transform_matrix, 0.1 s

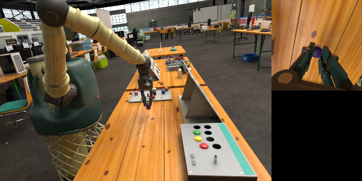R 587 -152 98, 0 0 -100, -100 -2 0, 21. Base. Camera 727 -1064 515, -21 92 -34, 98 17 -13
matrix: 0.019 -1.000 0.000 0.587 -1.000 -0.019 0.002 -0.152 -0.002 0.000 -1.000 0.098; gripper: 0.021
base: 0.000 0.000 0.000

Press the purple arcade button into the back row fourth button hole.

matrix: 0.019 -1.000 0.003 0.617 -1.000 -0.019 -0.007 -0.200 0.007 -0.003 -1.000 0.104; gripper: 0.000
